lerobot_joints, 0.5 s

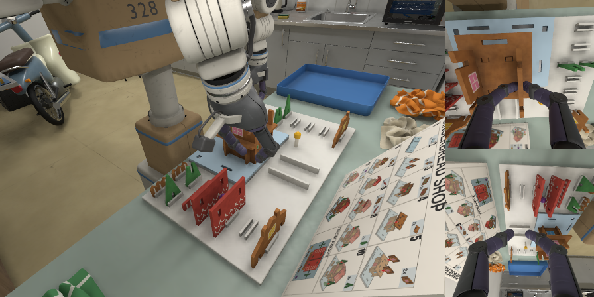R joints 91 26 -88 69 -79 14 -45, 475 -176 262, -1 34 -94, -100 0 1, 18, tips 0 -18 146, 0 17 146. L joints 93 10 -113 111 -70 -5 100, 299 126 160, -1 3 -100, 0 100 3, 2, tips 0 11 144, 0 -8 144. Torso joints 628. Base. Camera 654 -454 528, -52 60 -61, 78 62 -7
{"right_j1.pos": 91.0, "right_j2.pos": 25.9, "right_j3.pos": -88.1, "right_j4.pos": 69.2, "right_j5.pos": -78.6, "right_j6.pos": 14.2, "right_j7.pos": -44.9, "right_grip.pos": 14, "right_thumb_x.pos": 0.0, "right_thumb_y.pos": -17.7, "right_thumb_z.pos": 145.6, "right_index_x.pos": 0.0, "right_index_y.pos": 17.1, "right_index_z.pos": 146.2, "left_j1.pos": 92.6, "left_j2.pos": 9.6, "left_j3.pos": -112.6, "left_j4.pos": 110.8, "left_j5.pos": -69.7, "left_j6.pos": -5.0, "left_j7.pos": 99.9, "left_grip.pos": 1, "left_thumb_x.pos": 0.0, "left_thumb_y.pos": 10.7, "left_thumb_z.pos": 143.7, "left_index_x.pos": 0.0, "left_index_y.pos": -7.6, "left_index_z.pos": 143.7, "t1.pos": 627.8, "forward.pos": 0.0, "left.pos": 0.0, "turn_left.pos": 0.0}

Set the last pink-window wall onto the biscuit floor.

{"right_j1.pos": 91.0, "right_j2.pos": 25.9, "right_j3.pos": -88.1, "right_j4.pos": 69.2, "right_j5.pos": -78.6, "right_j6.pos": 14.2, "right_j7.pos": -44.9, "right_grip.pos": 15, "right_thumb_x.pos": 0.0, "right_thumb_y.pos": -17.3, "right_thumb_z.pos": 145.6, "right_index_x.pos": 0.0, "right_index_y.pos": 18.0, "right_index_z.pos": 146.3, "left_j1.pos": 92.4, "left_j2.pos": 10.0, "left_j3.pos": -112.8, "left_j4.pos": 110.9, "left_j5.pos": -69.6, "left_j6.pos": -5.2, "left_j7.pos": 99.6, "left_grip.pos": 0, "left_thumb_x.pos": 0.0, "left_thumb_y.pos": -6.8, "left_thumb_z.pos": 134.7, "left_index_x.pos": 0.0, "left_index_y.pos": 17.7, "left_index_z.pos": 129.3, "t1.pos": 627.8, "forward.pos": 0.0, "left.pos": 0.0, "turn_left.pos": 0.0}
